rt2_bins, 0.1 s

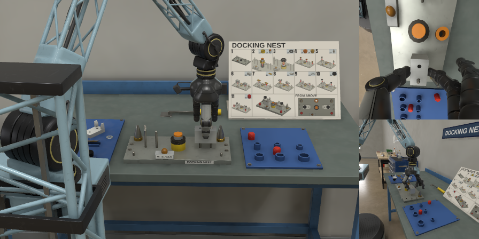R 549 -334 79, 1 0 -100, 100 10 0, 33, tips 0 -30 175, 30 94 177, 0 26 177, -30 94 176. Base. Camera -911 -462 750, 91 13 -40, 14 -99 -1

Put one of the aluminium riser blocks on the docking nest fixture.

0 128 128 126 128 128 128 225 128 128 128 128 128 128 128 128 128 128 128 128 128 128 128
